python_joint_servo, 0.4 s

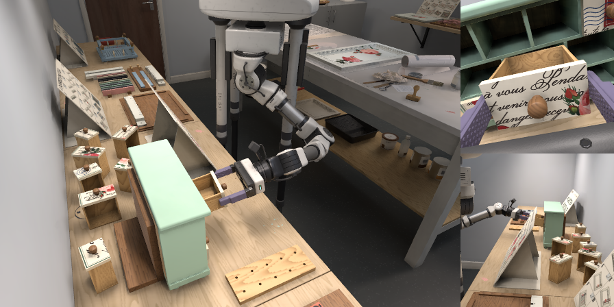R joints -85 55 83 115 69 46 48, 752 9 149, 54 -82 -18, -83 -55 1, 100. Torso joints 659. Base. Camera 1406 208 718, -81 -20 -55, -24 97 0
arm.servo_j([-1.486, 0.956, 1.442, 2.005, 1.206, 0.796, 0.840])
arm.gripper.move(0.100)
torso.move(0.659)
base.move(0.000, 0.000, 0.000)

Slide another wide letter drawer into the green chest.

arm.servo_j([-1.526, 0.875, 1.483, 2.035, 1.239, 0.727, 0.863])
arm.gripper.move(0.090)
